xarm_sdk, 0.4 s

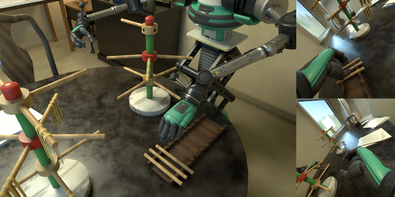R 638 -249 220, -11 96 -27, 99 11 1, 30, tips 15 24 124, 24 69 126, 6 69 125, -10 40 67, -21 39 59. L 669 340 91, 25 3 -97, -96 -11 -25, 16, tips 15 -32 124, 24 -62 125, 6 -63 125, -10 -40 66, -22 -39 60. Base. Camera 1019 674 627, -50 -61 -61, -78 63 0
right.set_servo_cartesian([637.7, -249.0, 220.0, 178.1, -74.3, 98.3])
right.set_gripper_position(269)
right.move_thumb(14.7, 23.9, 124.4)
right.move_index(23.8, 69.4, 125.6)
right.move_middle(6.2, 69.0, 125.5)
right.move_ring(-9.7, 40.2, 66.5)
right.move_little(-20.9, 38.7, 59.4)
left.set_servo_cartesian([669.3, 340.3, 91.2, -165.4, 0.0, -83.6])
left.set_gripper_position(139)
left.move_thumb(15.1, -31.7, 123.9)
left.move_index(23.8, -62.2, 125.0)
left.move_middle(6.2, -62.7, 124.9)
left.move_ring(-9.9, -40.1, 65.8)
left.move_little(-21.7, -38.9, 59.7)
base.move(0.0, 0.0, 0.0)

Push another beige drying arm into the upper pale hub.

right.set_servo_cartesian([637.8, -249.2, 220.0, 178.0, -74.3, 98.4])
right.set_gripper_position(265)
right.move_thumb(14.6, 24.0, 124.4)
right.move_index(23.7, 68.9, 125.8)
right.move_middle(6.2, 69.2, 125.5)
right.move_ring(-9.8, 40.2, 66.6)
right.move_little(-21.3, 39.3, 59.2)
left.set_servo_cartesian([662.1, 357.7, 55.5, -165.2, -0.1, -83.5])
left.set_gripper_position(141)
left.move_thumb(15.2, -31.9, 124.1)
left.move_index(23.8, -62.6, 125.0)
left.move_middle(5.8, -62.8, 125.5)
left.move_ring(-10.5, -40.2, 65.9)
left.move_little(-20.8, -39.1, 59.2)
base.move(-0.1, 0.1, 0.0)
